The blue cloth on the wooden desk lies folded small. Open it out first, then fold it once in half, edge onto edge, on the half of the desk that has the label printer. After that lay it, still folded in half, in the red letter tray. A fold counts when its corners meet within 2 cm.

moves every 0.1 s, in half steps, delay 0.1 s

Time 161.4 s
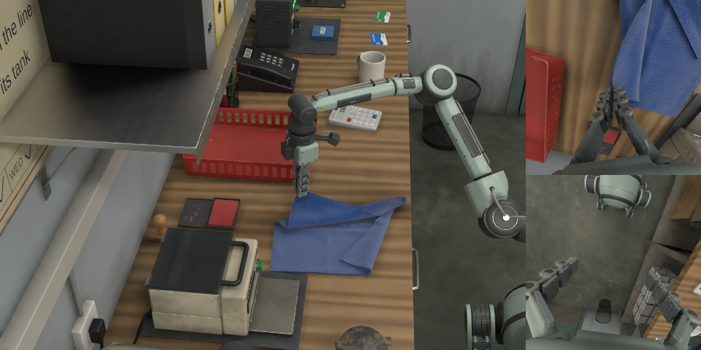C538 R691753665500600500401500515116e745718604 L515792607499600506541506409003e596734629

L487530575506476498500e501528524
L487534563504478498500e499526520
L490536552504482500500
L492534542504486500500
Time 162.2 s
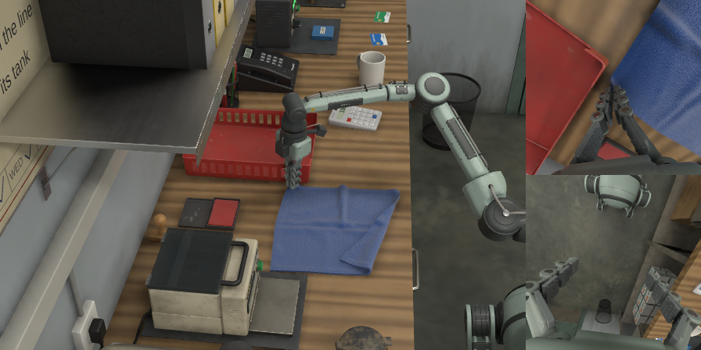C538 R691753665500600500401500514116e745718604 L511805630498600510563509423002e596745638

hold
hold
hold
L490500500
L482502499
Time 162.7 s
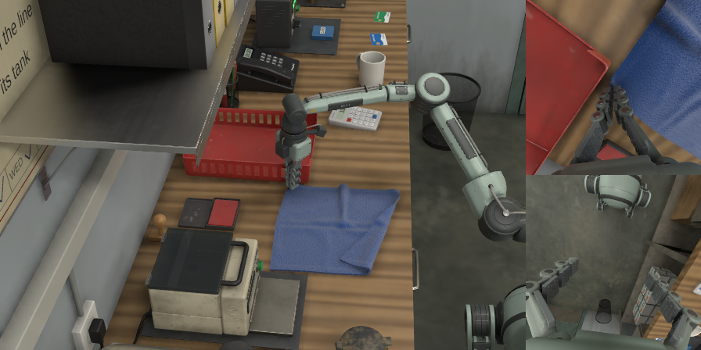C538 R691753665500600500401500514116e745718604 L511806630498599511564509424002e596746639

L486502499
hold
hold
hold
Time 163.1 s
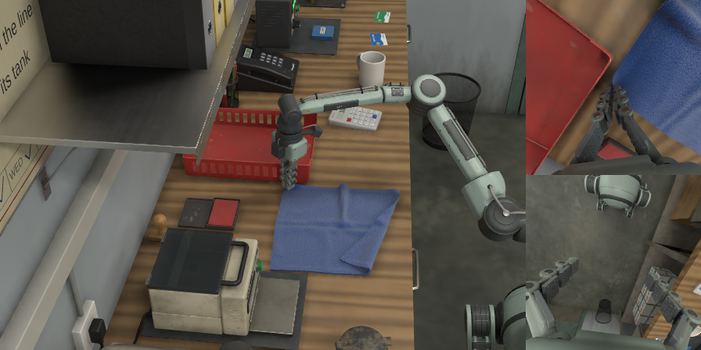C538 R691753665500600500401500514116e745718604 L509806630498599511564509423002e594747638

L500500502500500500514
L500498502
L500496500
hold
L500498500
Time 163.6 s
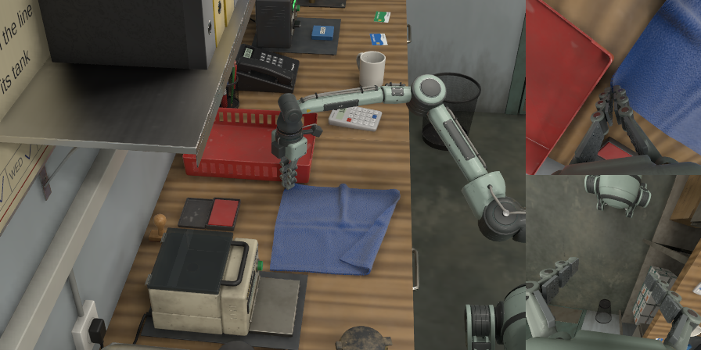C538 R691753665500600500401500514116e745718604 L509805630498599510564509423005e594746638

L500494500
L500480498
L500466496e502482490
L507454484498494500500e505478488
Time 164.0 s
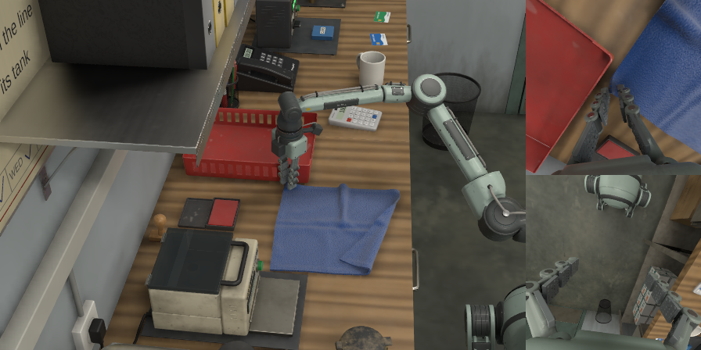C538 R691753665500600500401500514116e745718604 L509803630498599511564509423017e594746637

L513450469498486498506e508480490
L525466445494476498500e514488497
L536484424492464496511
L542492414492460496500
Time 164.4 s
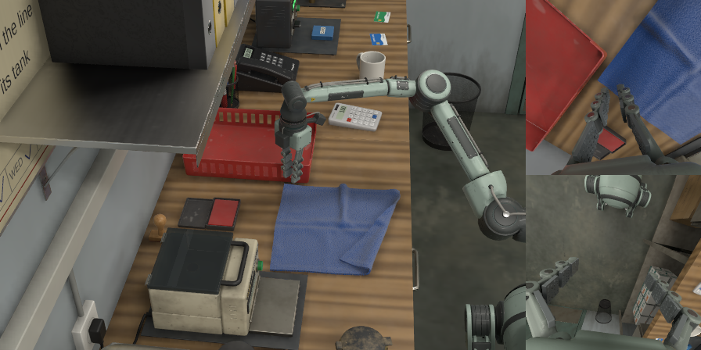C538 R691753665500600500401500515116e745718604 L512794623498600508572507430018e596742636

L542494414492460496504
L542498414492460496500e506502506
L542502412492462496500e502500502
L542506412494464496500e496502500
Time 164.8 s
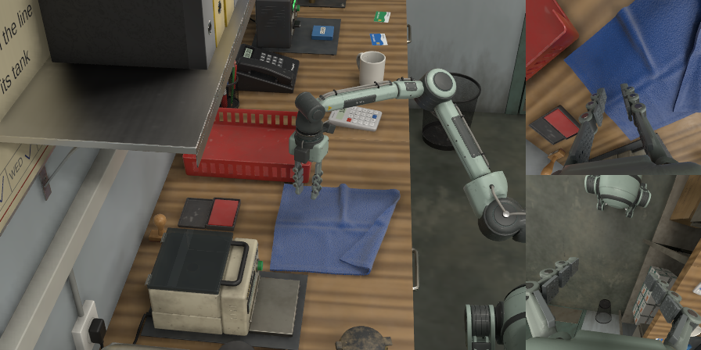C538 R691753665500600500401500514116e745718604 L521793604499600503589502455030e599742637

L542510414498464498500e492502498
L542512414498464500500e488500493
L542512412498466498503
L540512414498466498500
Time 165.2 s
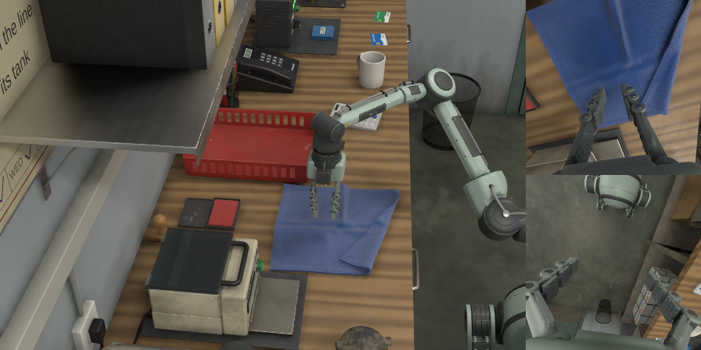C538 R691753665500600500401500515116e745718604 L530794585499600501598501482030e597741636

L540514416498468498500
L533510431498474500500
L522506453498480500500
L511504474
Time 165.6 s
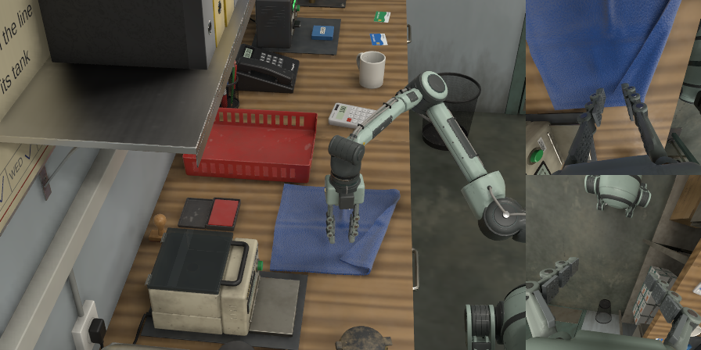C538 R691753665500600500401500514116e745718604 L539797567499600501600500505033e592742633

hold
hold
hold
L500518498
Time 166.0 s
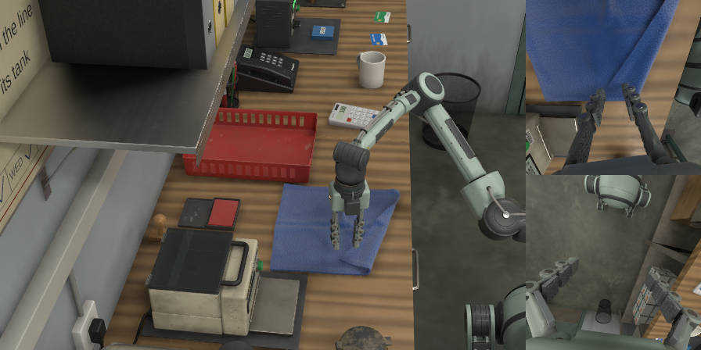C538 R691753665500600500401500514116e745718604 L540797564500600500600500510033e590742632

L502538496e496504500
L502544494e496504500
L502540496500500500492
L502524498
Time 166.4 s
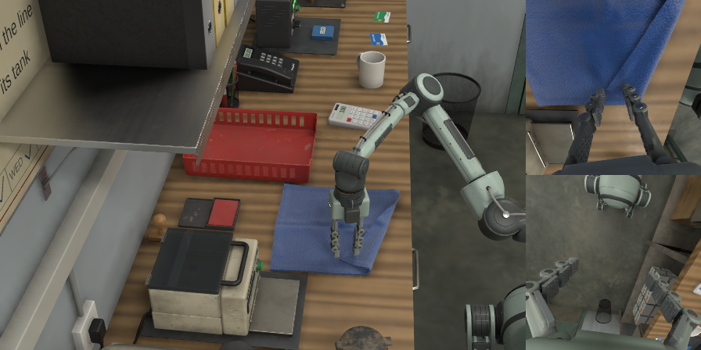C538 R691753665500600500401500514116e745718604 L540804563500600500600500509033e590743633

L504508500500500500484
hold
L502500500500500500490
L502502500500500500490
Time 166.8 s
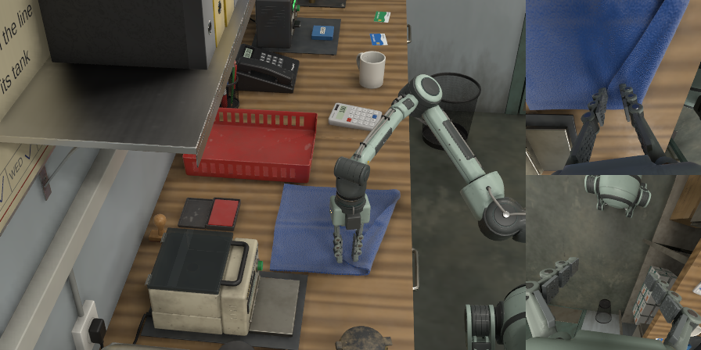C538 R691753665500600500401500514116e745718604 L541807563500600500600500509019e589744633

L502502500500500500491
L502502500500500500491
L502502500500500500490
L502502500500500500490
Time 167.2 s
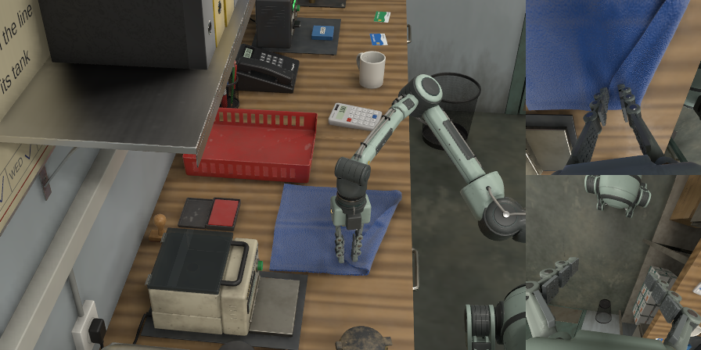C538 R691753665500600500401500514116e745718604 L542807563500600500600500509019e589744633

L502500500500500500493
L502500500500500500495
L500500500500500500495
L500500500500500500495
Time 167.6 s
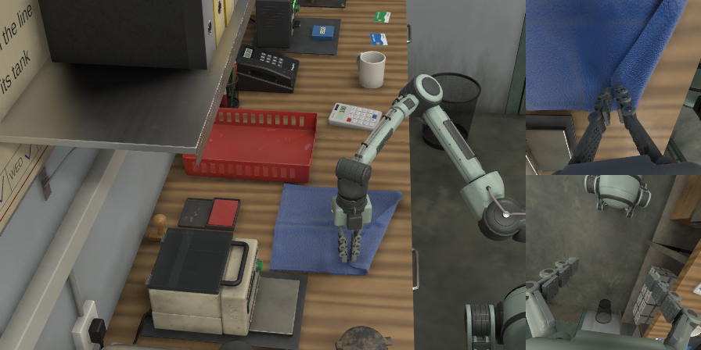C538 R691753665500600500401500514116e745718604 L542807563500600500600500509009e590744633

hold
hold
hold
hold
L502492498500504500490
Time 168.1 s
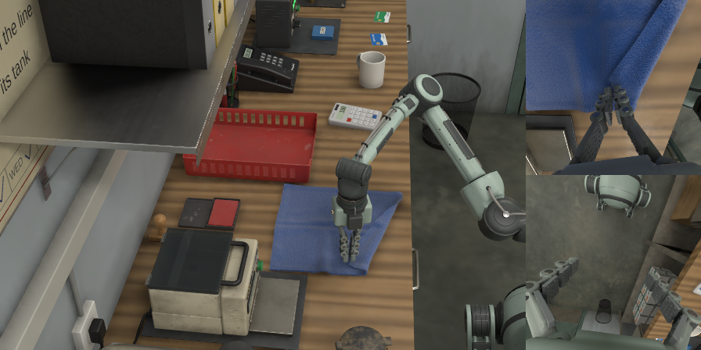C538 R691753665500600500401500514116e745718604 L542807563500600500600500509004e590744633

L508482496500508500500
L520470491500518500500
L531462487500530500500
L541460484500538500500
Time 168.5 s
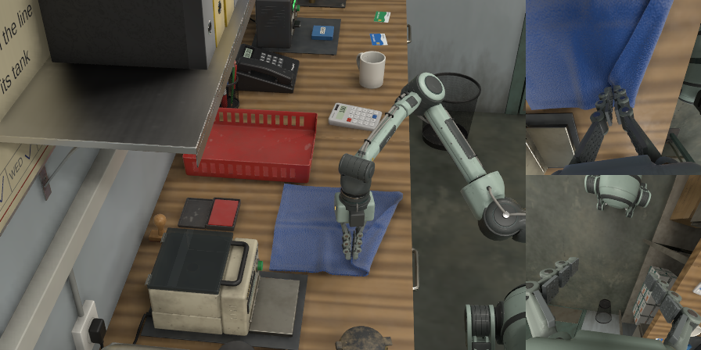C538 R691753665500600500401500514116e745718604 L544803562500600500600500502003e591741633

L545468482500542500500e537458486
L537480484500536500500e533464485
L527488489500524498500
L512496495498512498500
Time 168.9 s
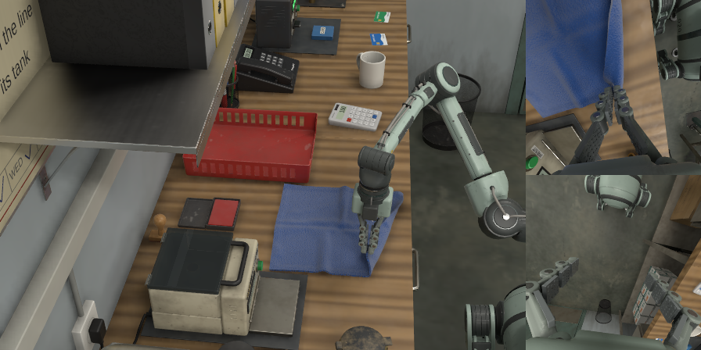C538 R691753665500600500401500514116e745718604 L553796558499600501596501474003e599733630

hold
L500500500
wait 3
L502500498500502500500
L508502496500510500500
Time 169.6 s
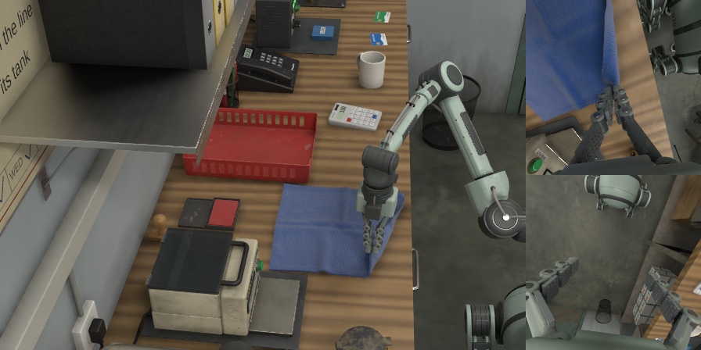C538 R691753665500600500401500514116e745718604 L555796557500600500595500469003e600732630

L518504493500518500500
L535510486500530500500
L545518480500542500500
L547524480500544500500e537468480
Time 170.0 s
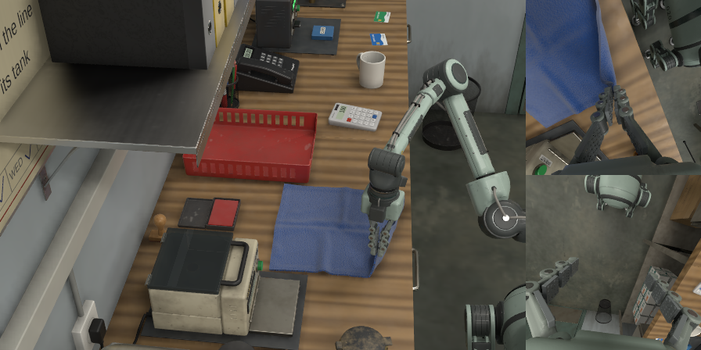C538 R691753665500600500401500514116e745718604 L559797555500600500590500456003e603730628

L545528482498542498500e533470477
L537528484498536498500
L529526487498530500500
L520520493500522500500
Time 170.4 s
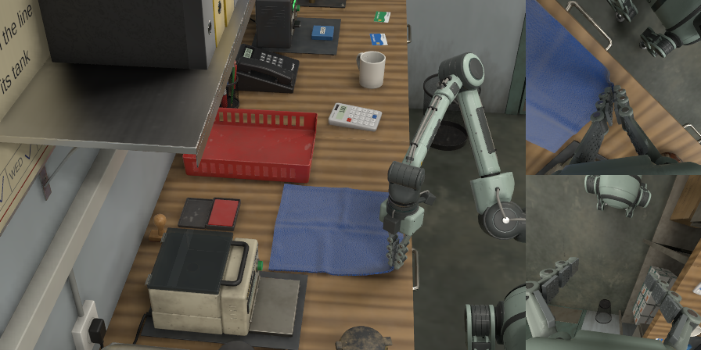C538 R691753665500600500401500514116e745718604 L569803551500600500572500430003e610723623

L512510497500512500500
L506504496
L502502498
hold
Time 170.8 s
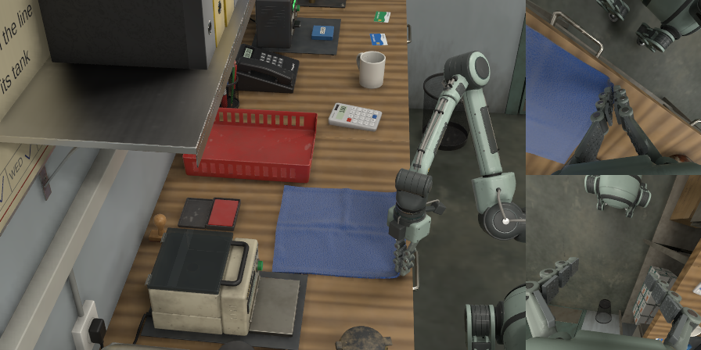C538 R691753665500600500401500514116e745718604 L572806550500600500564500423003e612721621

hold
L500498500500502500523
hold
L500496500500500500500
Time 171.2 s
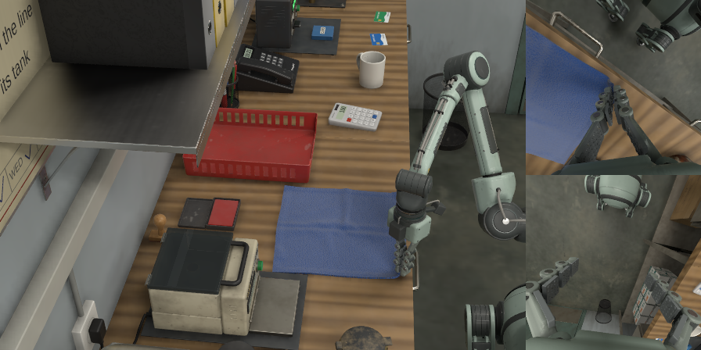C538 R691753665500600500401500514116e745718604 L572806550500600500564500423003e612721621

hold
L500498500
L500494500
L500478500
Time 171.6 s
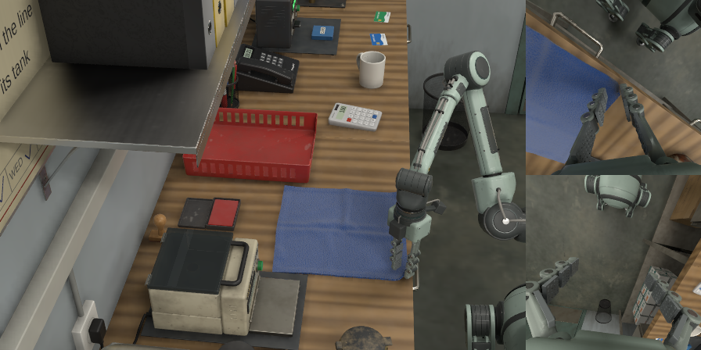C538 R691753665500600500401500514116e745718604 L572805550500600500564500423026e612721621

L498464498500504500500
L484460499500518500500
L466462498500534500504e490498492
L448476500500550500500e468504493
